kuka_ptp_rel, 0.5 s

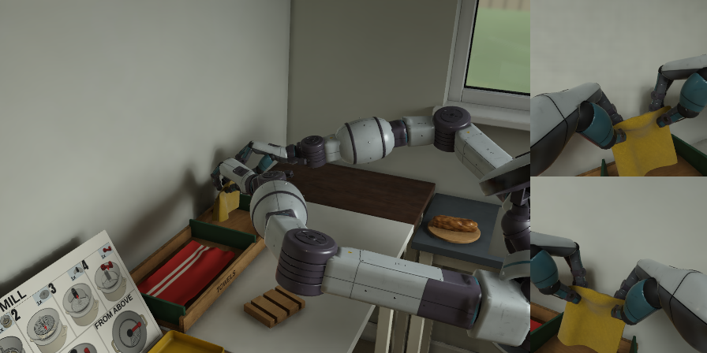R joints -32 136 61 83 11 -12 116, 1039 -188 1021, 56 42 -71, 77 5 64, 0, tips 21 43 154, 30 63 155, 6 64 156. L joints 137 23 -101 82 19 -42 105, 1035 -86 1020, 61 -36 -71, -77 -4 -64, 0, tips 21 -42 154, 30 -61 155, 5 -62 155. Torso joints 256. Base. Camera 131 1349 1803, 43 -81 -41, -88 -47 1

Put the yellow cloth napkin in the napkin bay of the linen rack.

R: PTP_REL {A1 -3.92, A2 3.81, A3 2.32, A4 -8.21, A5 -0.76, A6 3.47, A7 -0.15}
L: PTP_REL {A1 -1.51, A2 -2.81, A3 -0.38, A4 -7.88, A5 -0.32, A6 4.95, A7 -0.61}
L: GRIP(0.6)
SET_torso({t1 -3.3})
